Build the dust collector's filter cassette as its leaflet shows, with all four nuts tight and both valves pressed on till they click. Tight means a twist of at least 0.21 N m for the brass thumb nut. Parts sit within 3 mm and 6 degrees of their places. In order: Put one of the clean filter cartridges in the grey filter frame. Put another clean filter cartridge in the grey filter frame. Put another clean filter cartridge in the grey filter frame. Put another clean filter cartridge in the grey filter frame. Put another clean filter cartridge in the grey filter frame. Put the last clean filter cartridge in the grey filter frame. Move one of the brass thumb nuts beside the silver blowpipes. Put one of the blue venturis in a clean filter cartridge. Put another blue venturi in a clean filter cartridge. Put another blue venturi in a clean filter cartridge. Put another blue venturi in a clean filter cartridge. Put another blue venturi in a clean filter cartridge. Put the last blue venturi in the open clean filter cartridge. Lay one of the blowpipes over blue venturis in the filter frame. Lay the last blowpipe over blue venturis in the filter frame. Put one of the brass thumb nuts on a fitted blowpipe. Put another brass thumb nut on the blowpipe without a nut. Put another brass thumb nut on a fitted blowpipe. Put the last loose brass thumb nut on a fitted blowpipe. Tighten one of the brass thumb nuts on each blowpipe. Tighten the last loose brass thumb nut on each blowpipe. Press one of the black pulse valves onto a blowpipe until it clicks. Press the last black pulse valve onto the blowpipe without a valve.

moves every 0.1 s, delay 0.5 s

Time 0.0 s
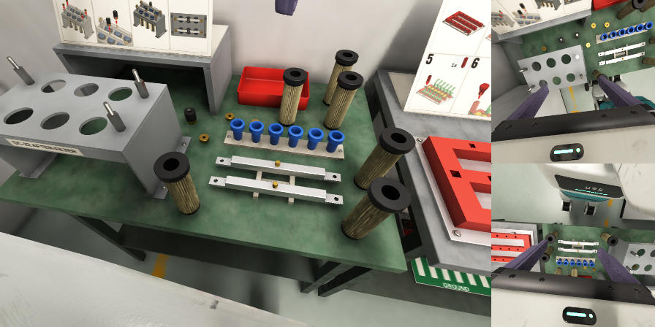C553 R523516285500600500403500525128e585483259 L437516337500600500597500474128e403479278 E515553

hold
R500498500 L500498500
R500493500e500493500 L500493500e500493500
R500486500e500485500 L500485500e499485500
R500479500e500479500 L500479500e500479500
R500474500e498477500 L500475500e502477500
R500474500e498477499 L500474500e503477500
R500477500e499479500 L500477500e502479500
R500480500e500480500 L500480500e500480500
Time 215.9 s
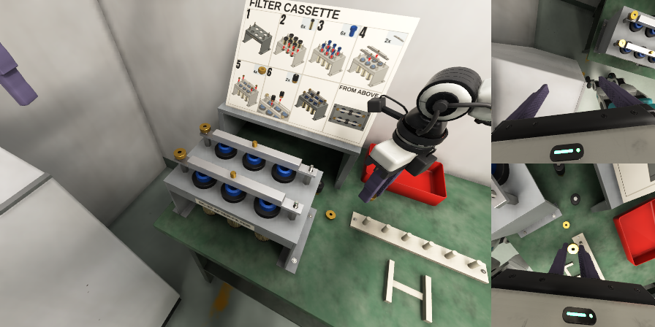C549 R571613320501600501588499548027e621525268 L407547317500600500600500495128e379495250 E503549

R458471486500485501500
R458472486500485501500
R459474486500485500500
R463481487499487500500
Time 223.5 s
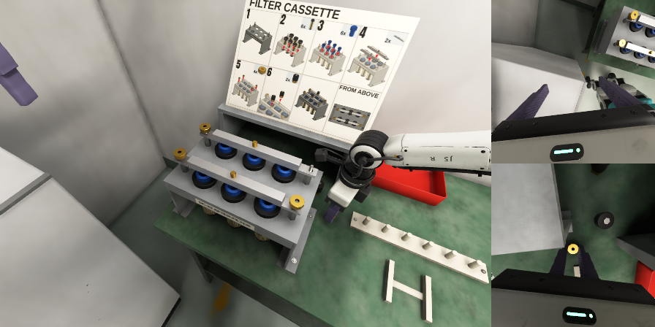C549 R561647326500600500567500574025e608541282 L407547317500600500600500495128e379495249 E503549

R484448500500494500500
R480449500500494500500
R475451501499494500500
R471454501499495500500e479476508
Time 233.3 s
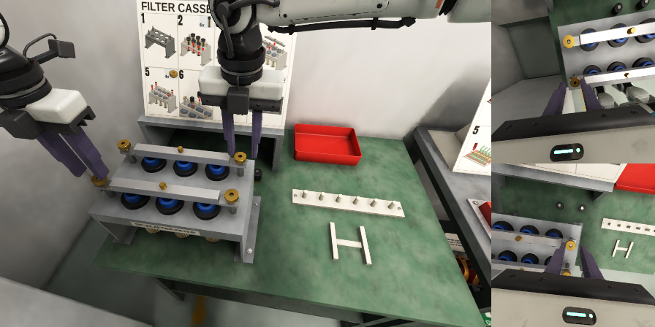C549 R499591331500600501599500485037e563509294 L424591317500600500599500485038e379502261 E503549

R506503520 L493503479
R516503516 L485504485
R523503504 L479503497
R519503489501500499500 L482503511
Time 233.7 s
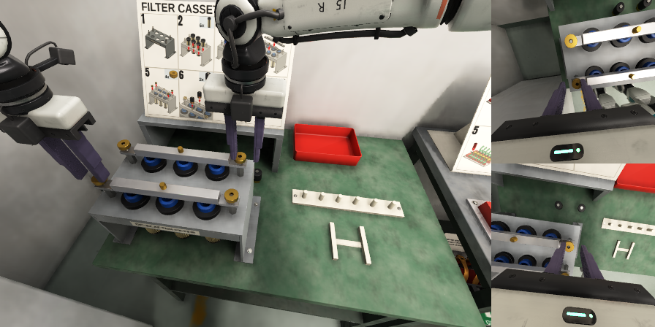C549 R500592331500600501599500485037e563509294 L423593318501600500599499485038e379503261 E503549

R510503478 L491503522
R500503473 L501503527
R492503475 L509503525
R482503485 L517503514
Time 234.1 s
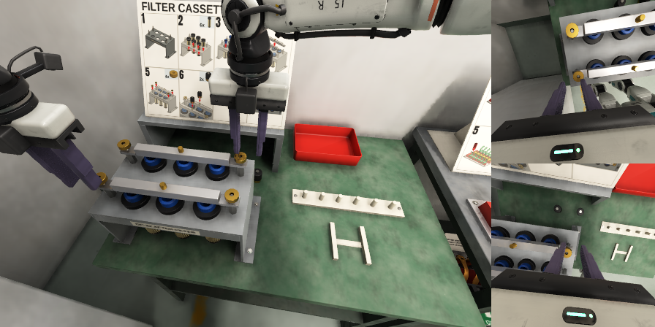C549 R503592336499600500599501485038e564511295 L420593313502600501599499485038e375505255 E503549

R475503498 L523503502
R480503512 L518503487
R492503523 L508503476
R503503529 L497503472e484508480
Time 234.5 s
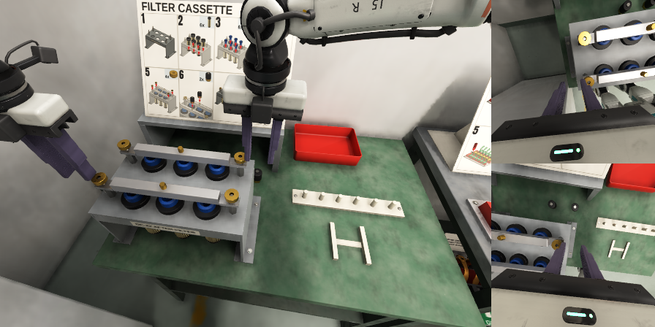C549 R507593329499600501599501484037e571508293 L416593320502600499599498484038e377505259 E503549

R510503526 L490503474
R518503516 L483504484
R523503504 L477504497
R519503490 L482503511
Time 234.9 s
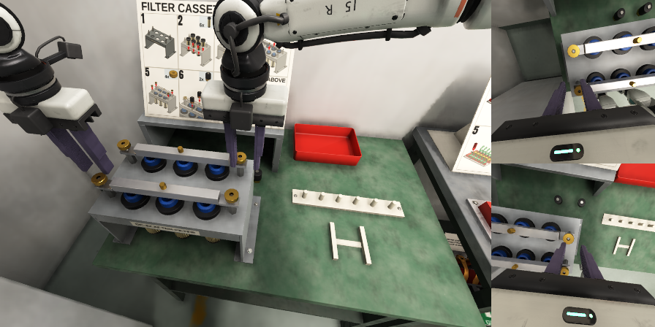C549 R499593327500600501599500485037e564508294 L424593322501600500599499485038e381501264 E503549

R509503479e515488493 L490503521
R499503474 L500503526
R491503475 L508503525
R482503486 L517503516
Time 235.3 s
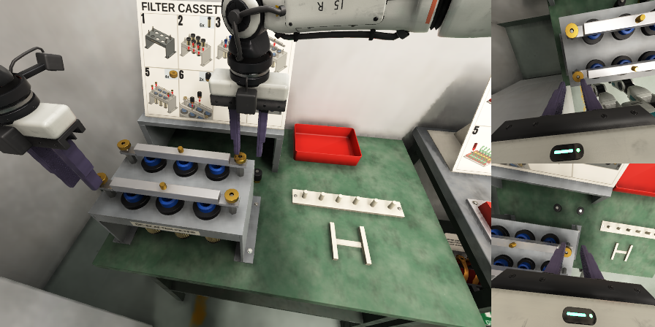C549 R503593336499600499599501485038e564512295 L420593313501600501599499485038e375505256 E503549

R476503498 L523503502
R481503511 L518503487
R491503522 L508503476
R502503528 L497503472
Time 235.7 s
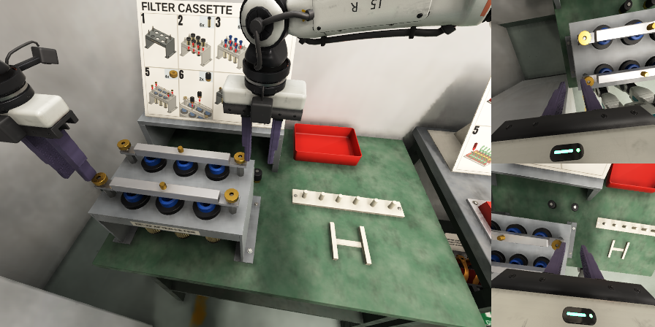C549 R507593329499600501599501485037e571508293 L416593320501600500599499485038e376505260 E503549

R510503527 L490503474
R518503516 L483504485
R524503503 L477503498
R520503490 L481503512
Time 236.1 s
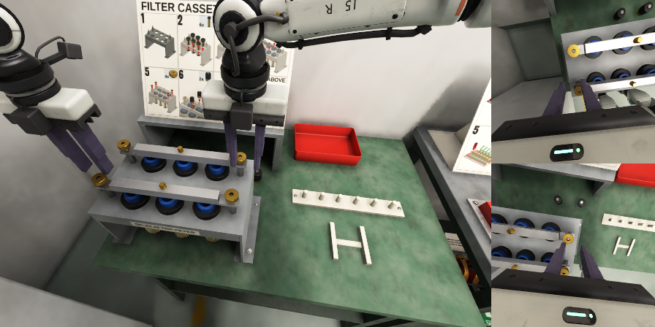C549 R499593327500600500599500485037e564508293 L424593322500600500599500485037e381502264 E503549

R511503479 L491503522
R501503474 L500503527
R492503475 L508503525
R482503485 L517503515
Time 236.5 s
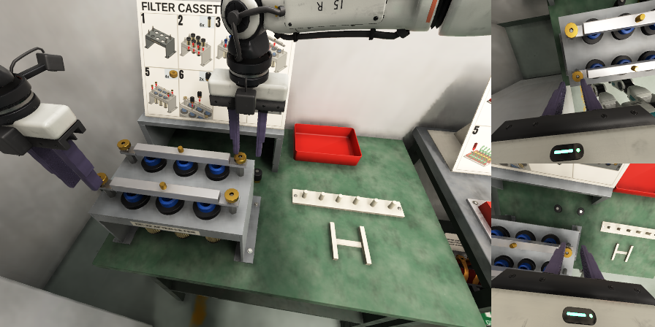C549 R502593336499600500599501485038e564511295 L420593313501600501599499485039e375505256 E503549

R476503497 L522503502
R481503511 L517503487
R491503523 L507503477
R502503529 L497503472
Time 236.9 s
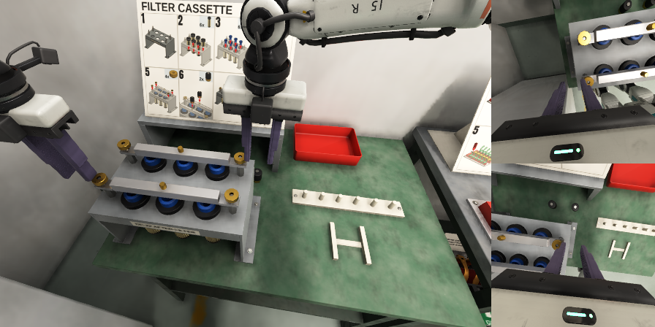C549 R507593329499600501599501485038e571508293 L416593320502600499599498484038e377505260 E503549

R510503527 L491503474
R519503516 L483503484
R524503504e519494497 L477503497
R519503490e520489494 L482503512
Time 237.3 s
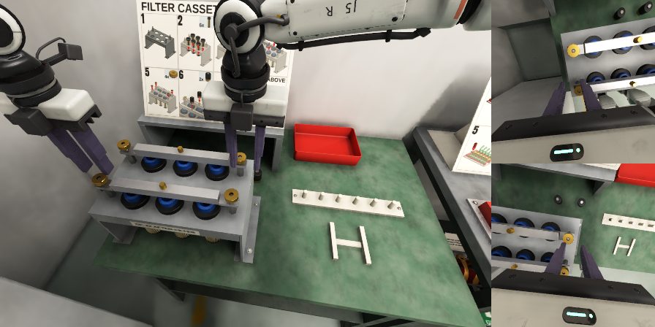C549 R499593327500600500599500485037e564509294 L423593322501600500599499485037e381501264 E503549

R510503480 L491503522
R500503475 L500503527
R492503475 L508503525
R482503484 L517503514
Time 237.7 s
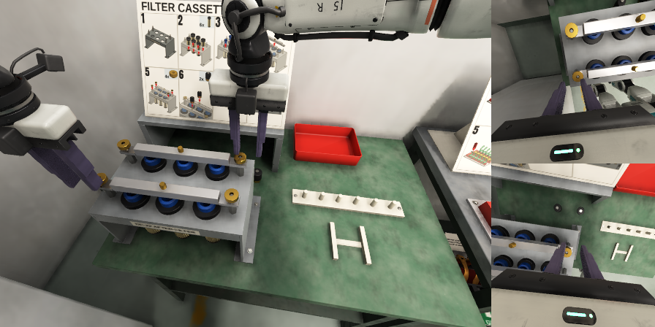C549 R503593336499600499599501485038e564512295 L420593313501600501599499485038e375504256 E503549

R476503497 L522503502
R481503512 L517503487
R492503522 L508503477
R502503528 L498503472
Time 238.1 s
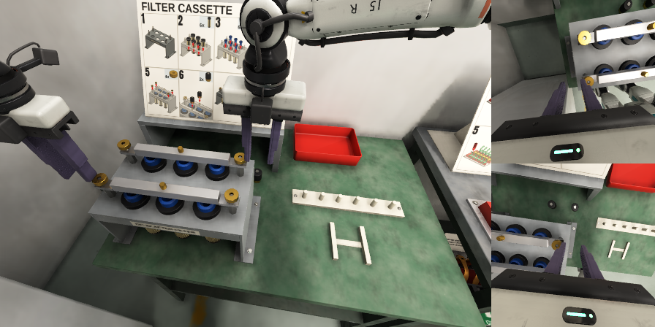C549 R507593329499600502599501484037e571508293 L416593320502600499599498484038e377504260 E503549

R510503527 L490503474
R520503516 L482503484
R526503504 L477503497
R520503489 L482503512
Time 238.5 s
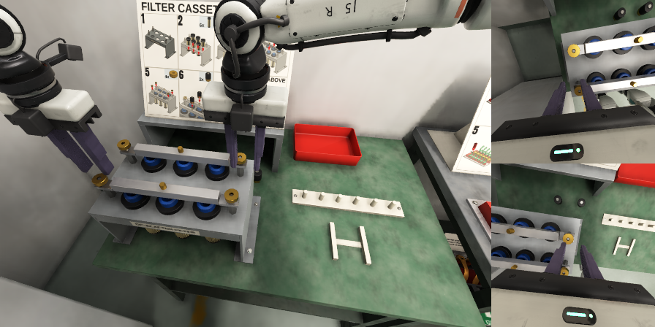C549 R499593327500600501599500485037e564508294 L423593322501600500599500485037e382501265 E503549

R511503479 L491503522
R499503475 L500503527
R491503475 L508503526
R482503485 L517503514
